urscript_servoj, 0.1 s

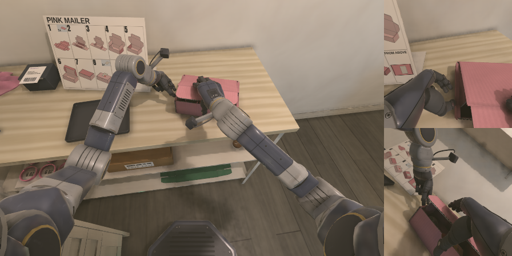R joints 38 36 -78 106 -4 -53 41, 559 -29 123, 50 16 -85, 81 26 53, 96, tips 15 -14 122, 21 106 124, 4 106 125, -12 107 122, -28 104 103. L joints 14 49 -33 67 34 -74 43, 646 83 75, -9 -53 -84, -95 -20 23, 24, tips 16 -27 124, 24 -66 125, 7 -66 125, -10 -40 66, -21 -39 60. Torso joints 585. Base. Head 0 55. Camera 106 0 594, 57 0 -82, 0 -100 0
servoj([0.6574, 0.6283, -1.3531, 1.8564, -0.0622, -0.9312, 0.7237]) # right
rq_move(0) # right
set_thumb([0.015, -0.014, 0.122]) # right
set_index([0.021, 0.106, 0.124]) # right
set_middle([0.004, 0.106, 0.125]) # right
set_ring([-0.012, 0.107, 0.122]) # right
set_little([-0.028, 0.104, 0.103]) # right
servoj([0.2523, 0.8578, -0.5769, 1.1624, 0.5966, -1.2877, 0.7495]) # left
rq_move(192) # left
set_thumb([0.016, -0.027, 0.124]) # left
set_index([0.024, -0.066, 0.125]) # left
set_middle([0.007, -0.066, 0.125]) # left
set_ring([-0.010, -0.040, 0.066]) # left
set_little([-0.021, -0.039, 0.060]) # left
set_torso([0.585])
set_base([0.000, 0.000, 0.0000])
set_head([0.0025, 0.9657])

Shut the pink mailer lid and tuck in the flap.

servoj([0.6583, 0.6273, -1.3539, 1.8564, -0.0627, -0.9299, 0.7236]) # right
set_thumb([0.015, -0.013, 0.122]) # right
set_index([0.021, 0.105, 0.124]) # right
set_middle([0.004, 0.105, 0.125]) # right
set_little([-0.028, 0.104, 0.102]) # right
servoj([0.2519, 0.8573, -0.5773, 1.1624, 0.5960, -1.2871, 0.7509]) # left
rq_move(189) # left
set_thumb([0.017, -0.027, 0.124]) # left
set_index([0.024, -0.067, 0.125]) # left
set_middle([0.006, -0.065, 0.125]) # left
set_ring([-0.010, -0.040, 0.065]) # left
set_base([0.000, 0.000, 0.0003])
